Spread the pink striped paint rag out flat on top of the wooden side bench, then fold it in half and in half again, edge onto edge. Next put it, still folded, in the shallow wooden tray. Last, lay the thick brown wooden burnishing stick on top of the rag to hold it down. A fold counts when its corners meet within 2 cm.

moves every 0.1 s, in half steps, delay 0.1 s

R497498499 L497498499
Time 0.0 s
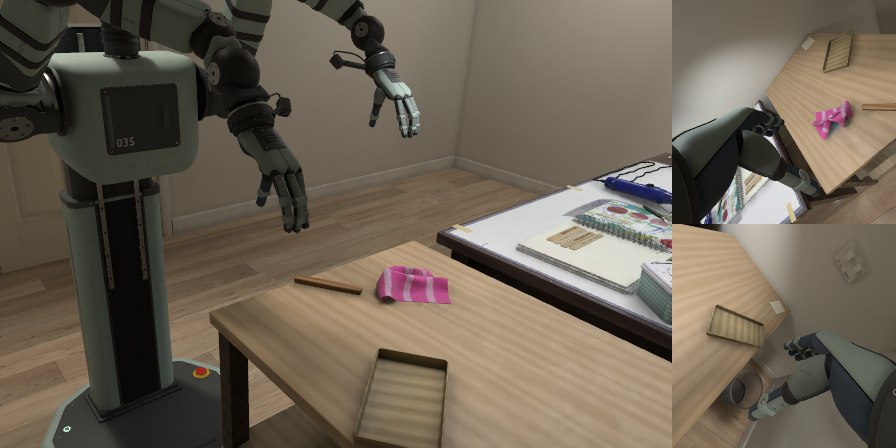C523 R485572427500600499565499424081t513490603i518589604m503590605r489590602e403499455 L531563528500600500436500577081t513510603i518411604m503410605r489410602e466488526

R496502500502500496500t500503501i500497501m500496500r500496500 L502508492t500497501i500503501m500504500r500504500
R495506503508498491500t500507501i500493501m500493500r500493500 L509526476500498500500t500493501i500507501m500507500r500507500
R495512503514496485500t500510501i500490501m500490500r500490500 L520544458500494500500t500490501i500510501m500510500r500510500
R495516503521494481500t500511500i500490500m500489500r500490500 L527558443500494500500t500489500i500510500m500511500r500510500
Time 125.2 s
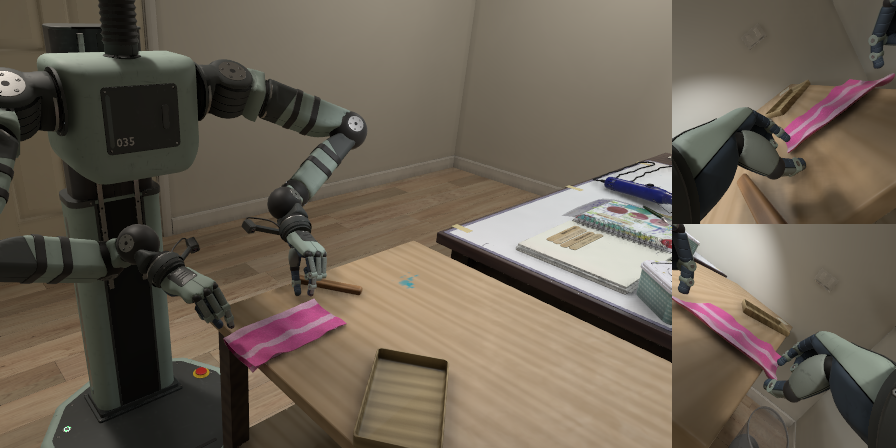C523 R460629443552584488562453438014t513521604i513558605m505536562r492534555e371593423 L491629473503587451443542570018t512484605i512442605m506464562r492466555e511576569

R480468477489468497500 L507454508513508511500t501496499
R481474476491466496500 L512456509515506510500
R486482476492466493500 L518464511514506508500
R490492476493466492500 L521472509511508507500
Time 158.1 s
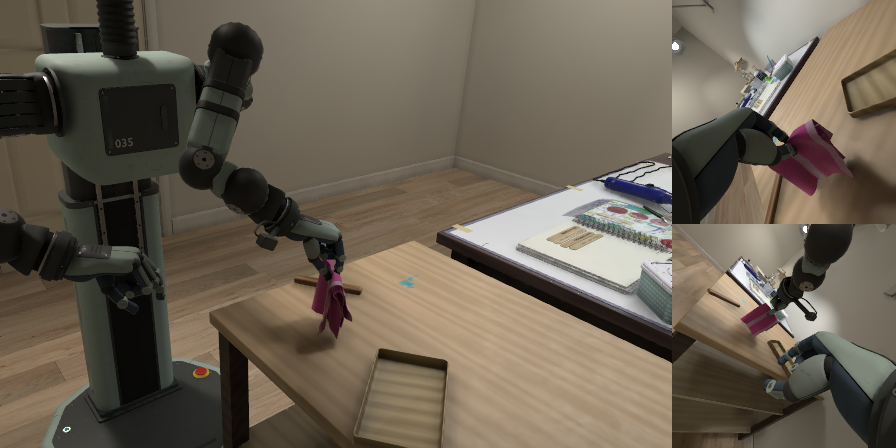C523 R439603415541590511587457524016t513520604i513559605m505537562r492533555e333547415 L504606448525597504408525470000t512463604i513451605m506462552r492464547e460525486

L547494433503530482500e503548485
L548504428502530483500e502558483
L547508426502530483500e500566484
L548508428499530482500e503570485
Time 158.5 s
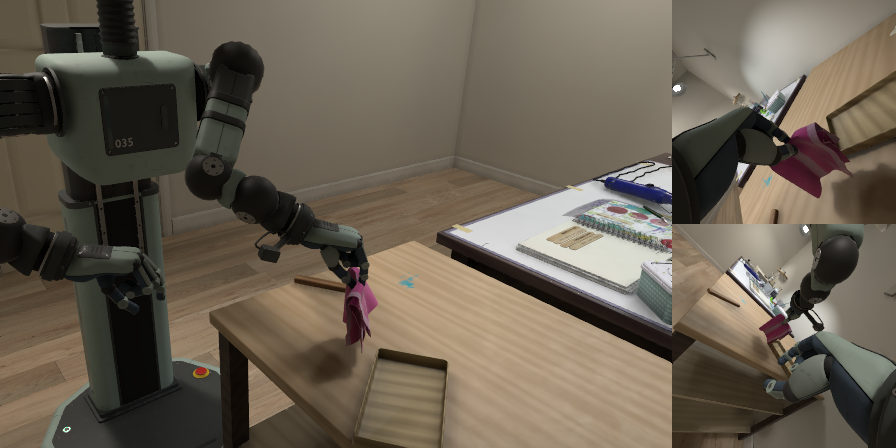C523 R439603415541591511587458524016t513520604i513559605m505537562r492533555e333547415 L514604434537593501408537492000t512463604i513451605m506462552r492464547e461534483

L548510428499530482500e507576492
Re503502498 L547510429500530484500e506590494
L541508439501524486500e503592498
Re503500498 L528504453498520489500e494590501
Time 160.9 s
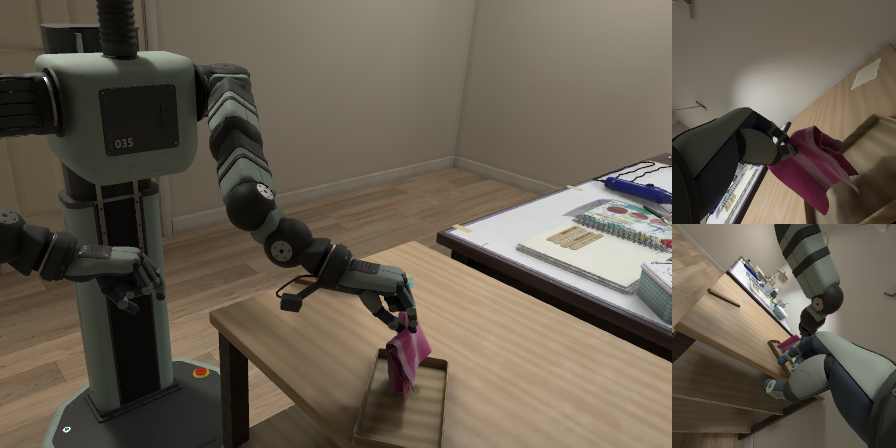C523 R439603415541591511587457524016t513520604i513559605m505537562r492533555e333547415 L529607409551585487417553521000t512463604i513451605m506462552r492464547e460563481

L531504505499498494500e529492506
L540496502497496490500e532494511
L543510498498498492500
L540512498498500492500
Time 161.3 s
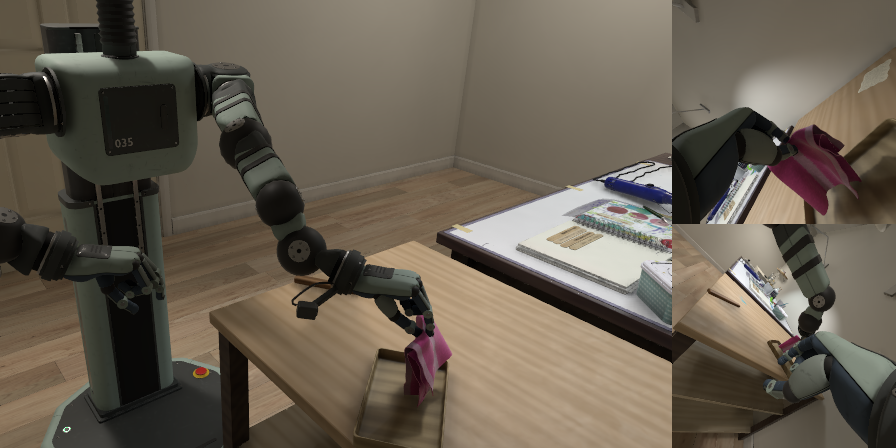C523 R439603415541591511587458524016t513520604i513559605m505537562r492533555e333546415 L536607408556582486420557519000t512463604i513451605m506462552r492464547e465564483

L528516500498500492500
L507522505e533532520
L487524510e538522522
L469522514e544512523
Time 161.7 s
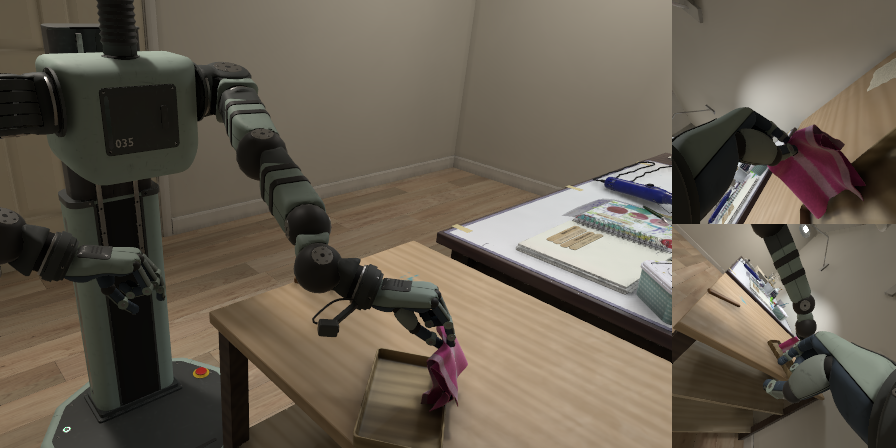C523 R439604415541591511587458524016t513520604i513559605m505537562r492533555e333547415 L542611407559579486423561518000t512463604i513451605m506462552r492464547e472570486

L458520515e538508522
L456518516
L457520513
L459522512500500504500
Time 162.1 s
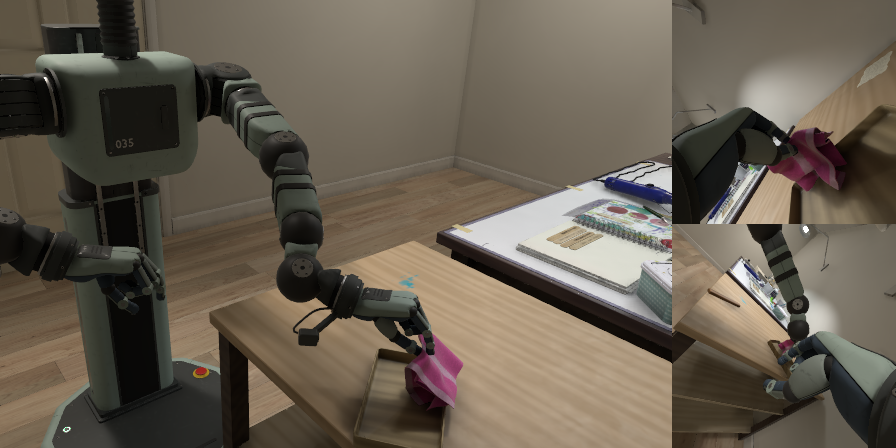C523 R439604415541591511587458524016t513520604i513559605m505537562r492533555e333547415 L535615409560579485423562518000t512463604i513451605m506462552r492464547e481571492

L461526513502500508500
L463528512502500508500
L469528511503500510500
L482528508503500512500
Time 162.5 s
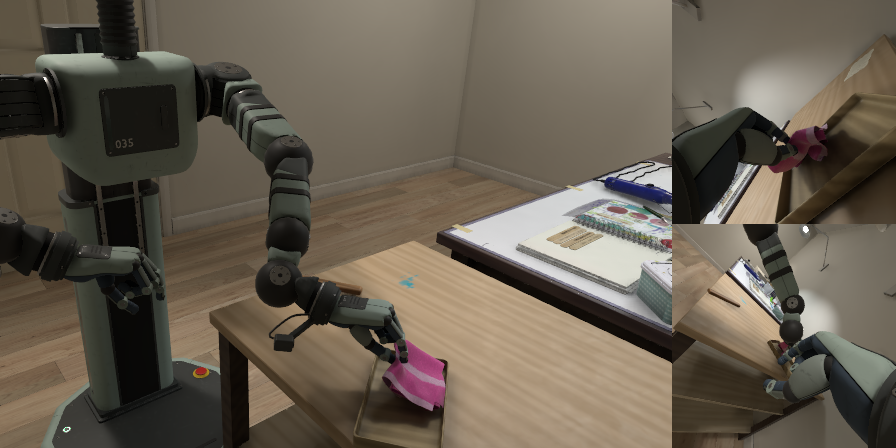C523 R439603415541591511587457524016t513520604i513559605m505537562r492533555e333547415 L528620410557581486421559519000t512463604i513451605m506462552r492464547e482574493

L496526505504500514500
L506522503503500512500
L512516500501500509500
L516512500501500506500
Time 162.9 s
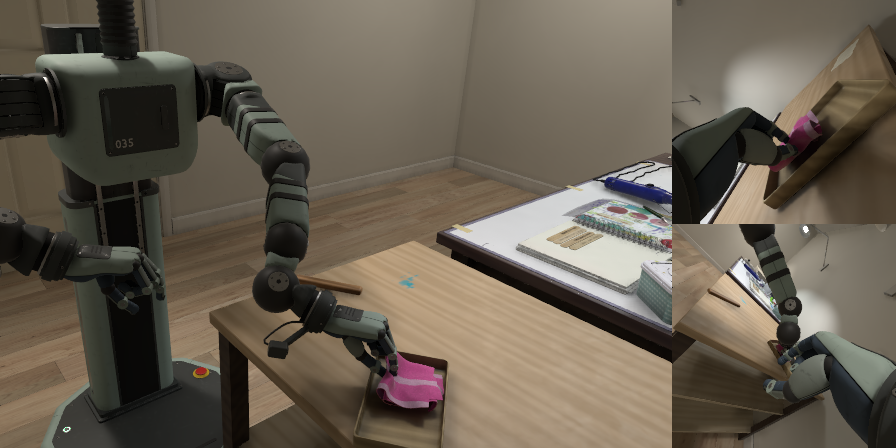C523 R439603415541591511587458524016t513520604i513559605m505537562r492533555e333547415 L525627411550586488416551520000t512463604i513451605m506462552r492464547e480576493

L516508500501500506500
hold
hold
L500498504
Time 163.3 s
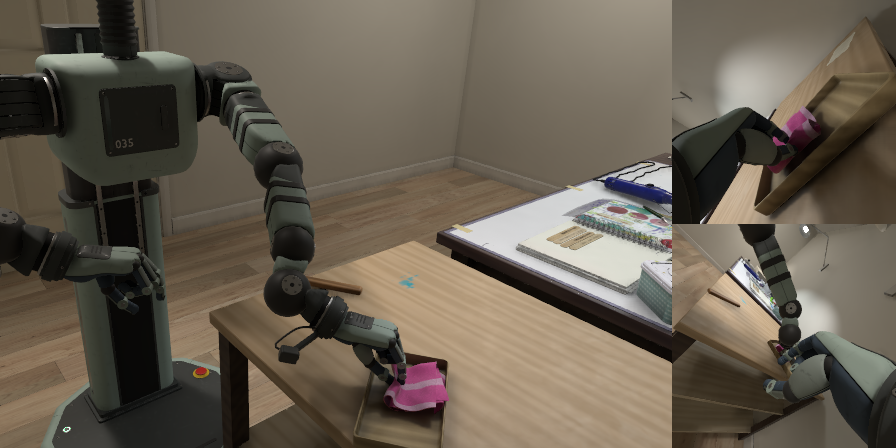C523 R439604415541591511587458524016t513520604i513559605m505537562r492533555e333547415 L528630410545588489414547520000t512463604i513451605m506462552r492464547e477576491

hold
hold
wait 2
L500496507
hold
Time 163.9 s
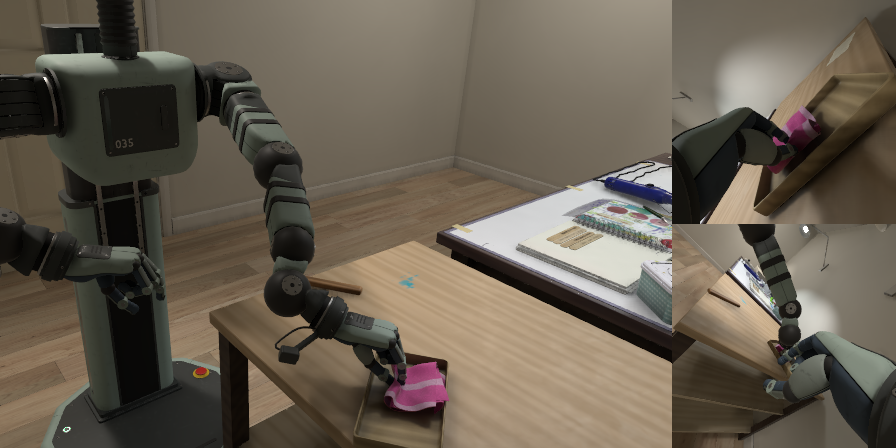C523 R439603415541591511587458524016t513520604i513559605m505537562r492533555e333547415 L528630410546588489414547520000t512463604i513451605m506462552r492464547e477576491

hold
hold
hold
L494494506500494504500
L490492506502490508500
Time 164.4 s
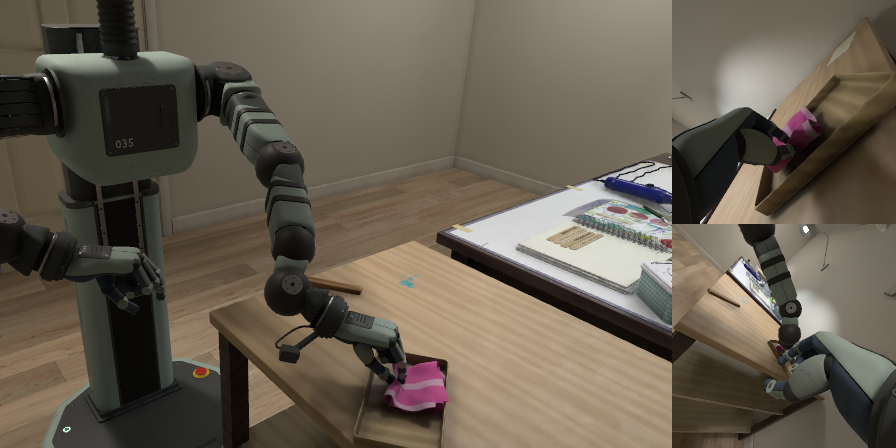C523 R439603415541591511587458524016t513520604i513559605m505537562r492533555e333547415 L528629411546588489414547520000t512463604i513451605m506462552r492464547e478576492

L485492506503488510500
L484494509504488511500
L491496508502492508500
L497496506
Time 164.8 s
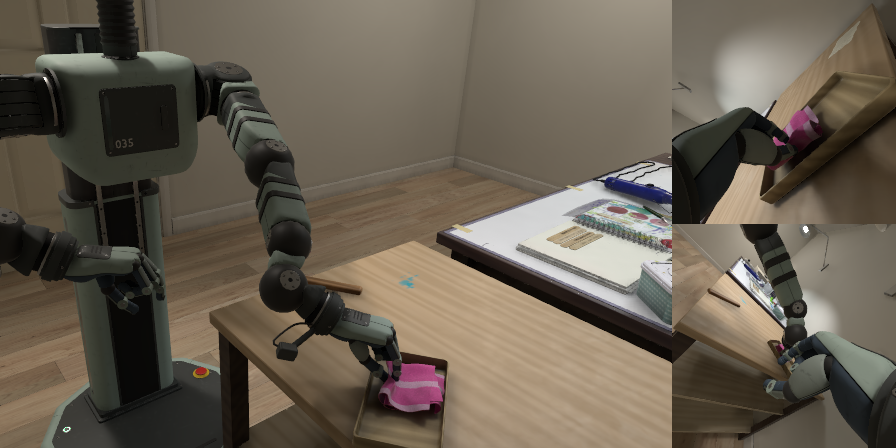C523 R439604415541591511587457524016t513520604i513559605m505537562r492533555e333547415 L525629411540591494410540514000t512463604i513451605m506462552r492464547e473574488

hold
hold
hold
Lt503477488i504523489m500500501r500500501
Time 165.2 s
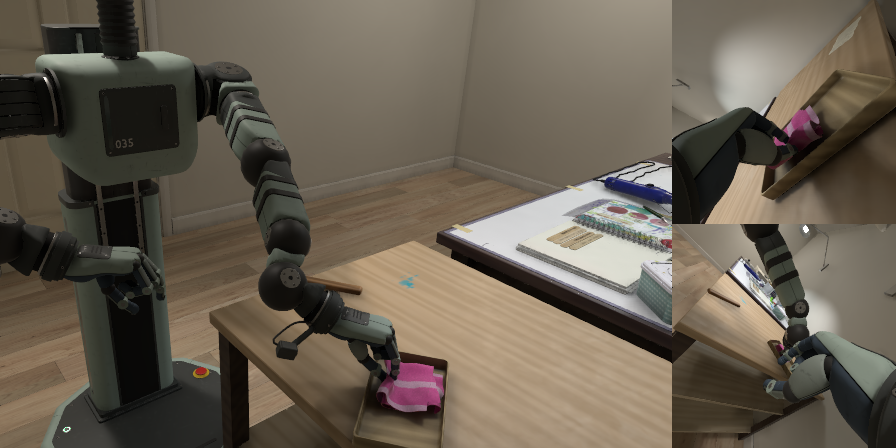C523 R439603415541591511587458524016t513520604i513559605m505537562r492533555e333547415 L525628411539592495409539513000t512463604i513451605m506462552r492464547e472574488

L501496506t502492495i502510495m500501504r500501504
L503496505t500510500i499496500m500501507
L503496505t500516500i499490500m500501508r500502506
L502496503t500518501i499488501r500502506
L503496505t500511501i499492501r500501504
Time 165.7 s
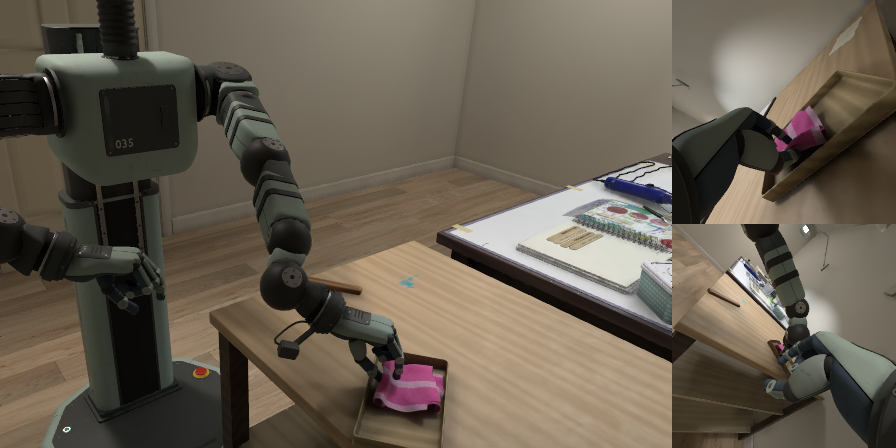C523 R439603415541591511587458524016t513520604i513559605m505537562r492533555e333547415 L525628411539592495409539513007t513474604i513446605m506463560r492466552e472574488

L503496505t500504500i500498500m500500502r500500502
L501494506t500501500
L500478504i500501500
L500460504
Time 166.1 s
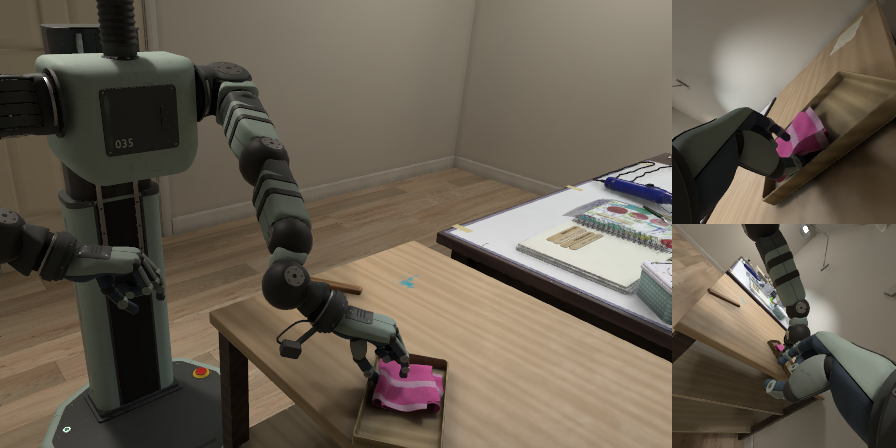C523 R439604415541591511587458524016t513520604i513559605m505537562r492533555e333547415 L526627411539592495409539513016t513481604i513441605m506464563r492466555e471573487

L496452509
L491454512499502503500t500499500
L488460519501514506500
L482464524503528510500
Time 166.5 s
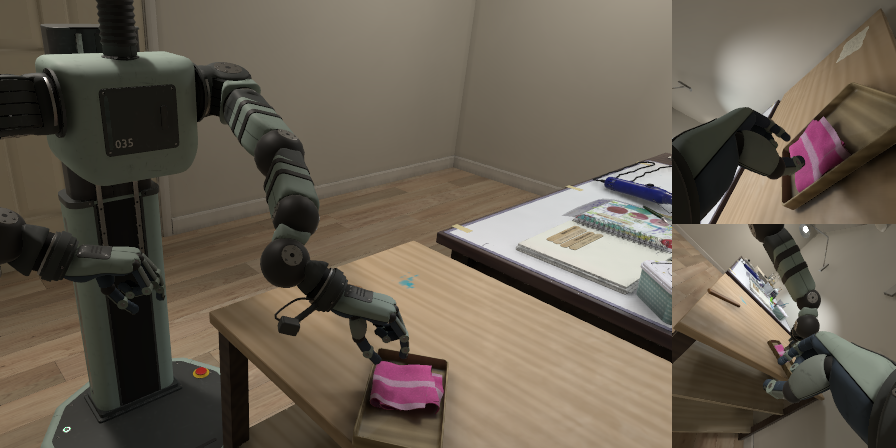C523 R439603415541591511587457524016t513520604i513559605m505537562r492533555e333547415 L525619412538592495409539513016t513481604i513441605m506464563r492466555e478570490

L479468531503534512500e571510558
L475470533504536514500e558514556
L474474531504534514500e544514548
L477478527504530511500
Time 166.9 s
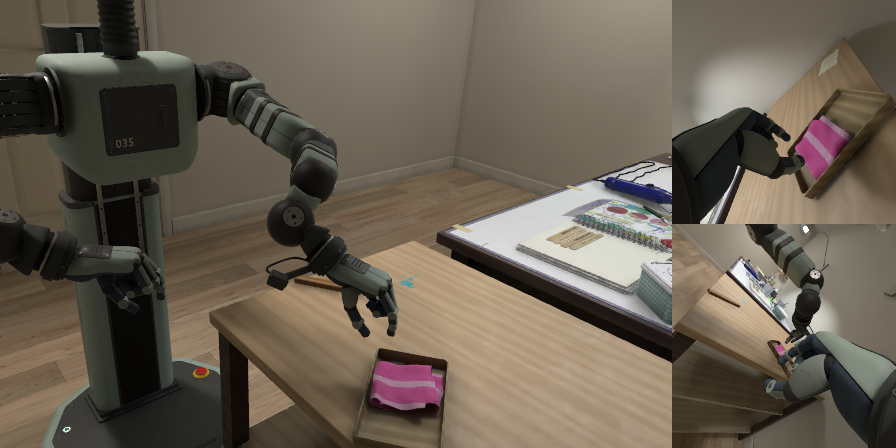C523 R439603415541591511587458524016t513520604i513559605m505537562r492533555e333547415 L520612418528595488413531538015t513480604i513441605m506464563r492466555e493571501

L485486518504518507500
L493494508502508503500
hold
hold
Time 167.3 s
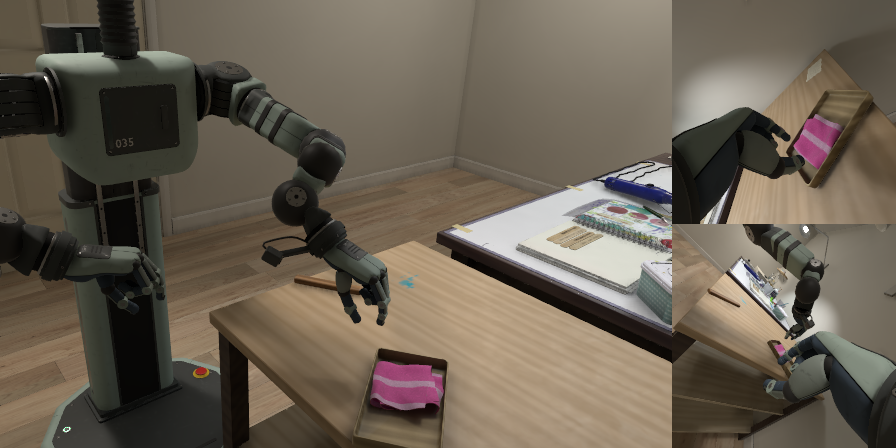C523 R439603415541591511587457524016t513520604i513559605m505537562r492533555e333547415 L517609420523597487416526548015t513480604i513441605m506464563r492466555e497573507

hold
hold
hold
L498500501
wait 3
